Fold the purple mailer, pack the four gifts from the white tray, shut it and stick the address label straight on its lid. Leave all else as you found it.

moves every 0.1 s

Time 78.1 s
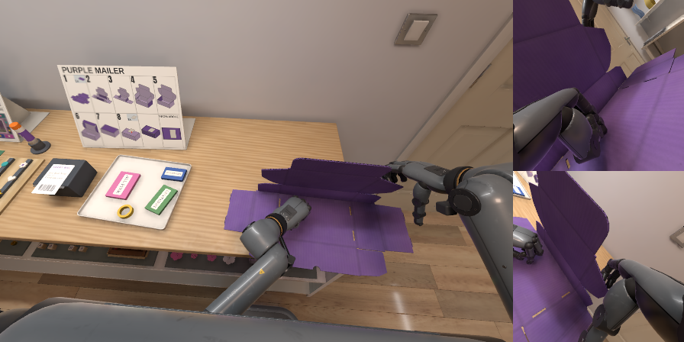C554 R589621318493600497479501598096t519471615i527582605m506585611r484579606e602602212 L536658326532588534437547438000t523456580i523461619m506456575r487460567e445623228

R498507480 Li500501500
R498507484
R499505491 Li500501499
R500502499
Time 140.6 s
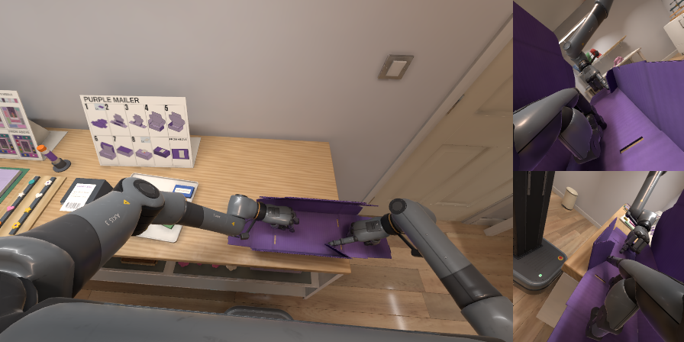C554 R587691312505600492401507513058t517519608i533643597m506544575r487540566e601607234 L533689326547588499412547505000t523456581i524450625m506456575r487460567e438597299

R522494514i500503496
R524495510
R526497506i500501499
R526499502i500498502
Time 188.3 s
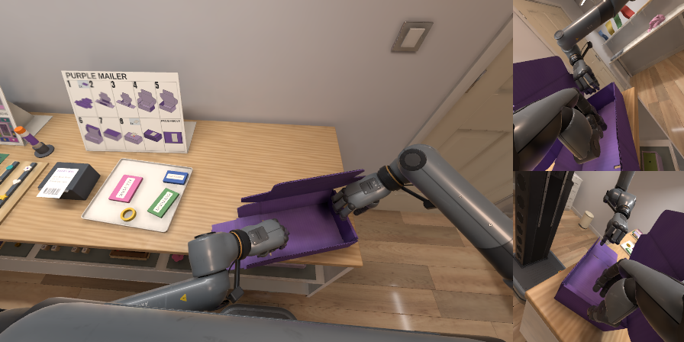C554 R565643317502600493401502486023t517527624i525567625m506567625r486567621e613592241 L516644298530594519416535459000t523456581i523453624m506456575r487460567e397608242

R501500498t500505500i500495500m500495500r500495500
R501500498t500505500i500495500m500495500r500495500
R501500498t500505500i500495500m500495500r500495500
R501500498t500505500i500495500m500494500r500495500
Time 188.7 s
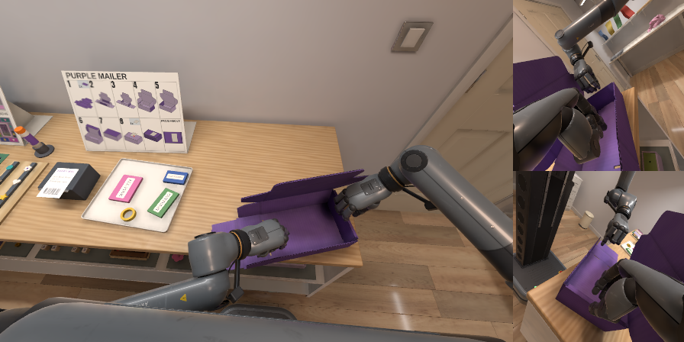C554 R565643316502600493401502486013t517532624i525562625m506562625r486562621e614592240 L516644298530594519416535459000t523456581i523453624m506456575r487460567e397608242

R501500498t500506500i500495500m500494500r500495500
R501500498t500506500i499495500m500494500r500495500
R501501498t500506500i499494500m500494500r500495500
R500501498m500498500r500495500
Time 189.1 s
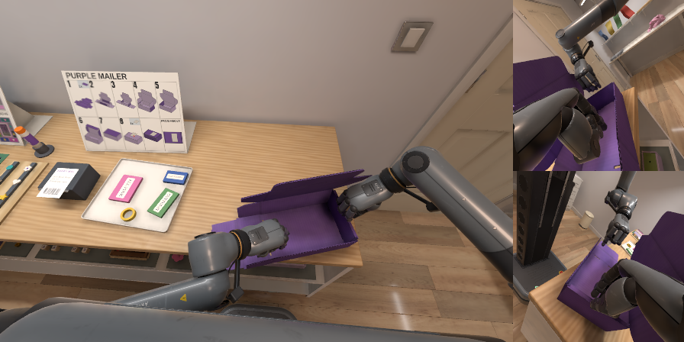C554 R566644316502600493401502486000t517540624i524555625m506554625r487556621e614592239 L516644298530594519416535459000t523456581i523453624m506456575r487460567e397608242

R500500498t501508497i500495498m500497498r500496500
R500500499t501513495i499492497m500495498
R500501500t503523490i499487494m500492497
R500502500t504525489i499485494m500492497
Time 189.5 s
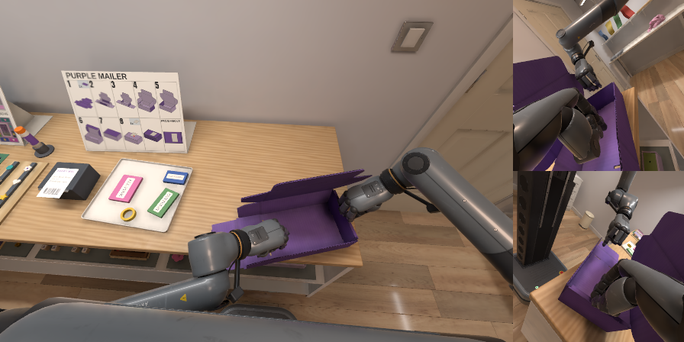C554 R566644315502600493401502486000t516544623i524552625m506551624r487552621e614592239 L516644298530594519416535459000t523456581i523453624m506456575r487460567e397608242

hold
R500501500t503520492i499488495m500494497
R500501500t503514494i499490496m500495498
R500501500t503512495i499491496m500496498
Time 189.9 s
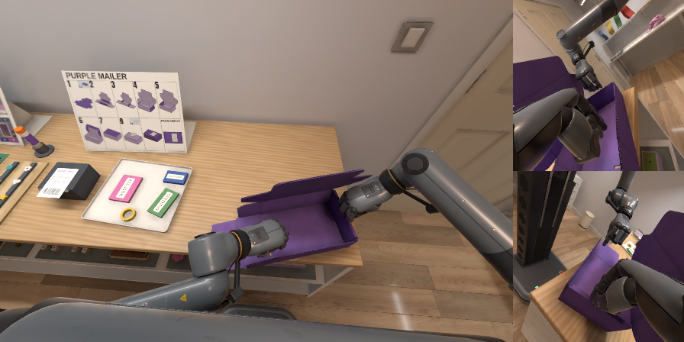C554 R566644315502600493401501486000t516545623i524553625m506551625r487552621e614592239 L516644298530594519416535459000t523456581i523453624m506456575r487460567e397608242

Rt502511496i499492497
Rt503514495i499491497
Rt503515494i499490496m500495498
Rt502511496i499492497m500496498
Rt502509496i499493497m500497498
hold
Rt502513495i499491497m500496498
Rt504522491i499487494m500494497
Rt504521491
Rt503515494i499490496m500495498
hold
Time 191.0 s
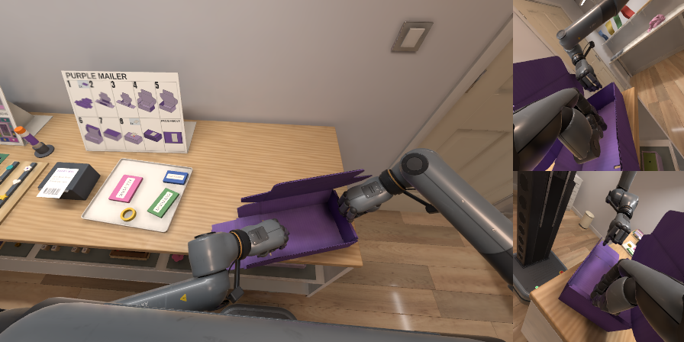C554 R566645315502600493401502486000t516545623i524553625m506551625r487552621e614592239 L516644298530594519416535459000t523456581i523453624m506456575r487460567e397608242

R500502500
R500504500t502511496i499491497m500496498
R500506500i499492497
R500506500t502510496
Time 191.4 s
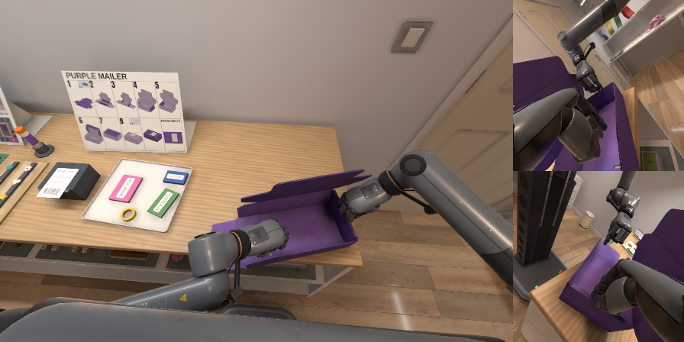C554 R566646315502600493401501486000t516544623i524552625m506551625r487552621e614592239 L516644298530594519416535459000t523456581i523453624m506456575r487460567e397608242

R500507500t502509496i499494497m500497498
R501509500t502510496i499493497
R502509500t503518493i499490496m500495498 L501500501
R502509500t504525489i499486494m500494497
Rt504523490i499487494
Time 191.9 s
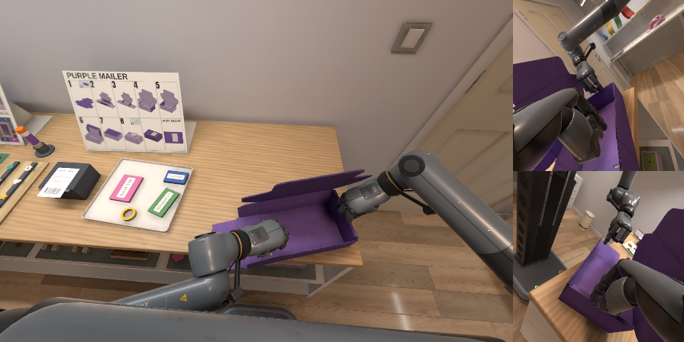C554 R566646316502600494401501486000t515544623i524551624m506550624r487552621e614593239 L516644298530594519416535459000t523456581i523453624m506456575r487460567e397608243

Rt503516493i499491496m500496498
Rt503515494
Rt504517493i499490496
Rt504519492i499489496
hold
Rt503517493i499491496
Rt503515495i499492497m500497499
Rt503515494
Rt503514495i499493497
Rt503510496i500495497m500498499
